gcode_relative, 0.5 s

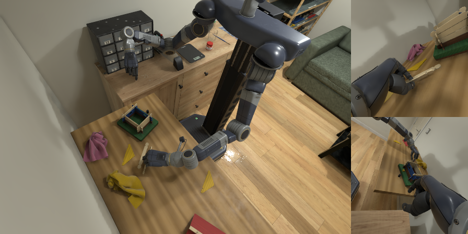R 465 -299 132, 5 15 -99, 34 93 16, 21, tips 15 22 124, 15 72 126, 6 43 74, -10 40 66, -21 39 60. L 643 167 26, 35 -35 -87, -68 55 -49, 0, tips 15 -36 124, 17 -52 125, 7 -44 71, -9 -41 63, -21 -39 56. Base. Camera 777 496 904, -37 -44 -82, -83 55 8

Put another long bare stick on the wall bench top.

T1 G91 G1 X0.0 Y0.0 Z0.0 A0.0 B0.0 C0.0 S20.8
T2 G91 G1 X0.3 Y0.4 Z-3.4 A0.1 B-0.3 C-0.5 S0.0
T2 M100 (thumb) -0.1 1.1 0.5
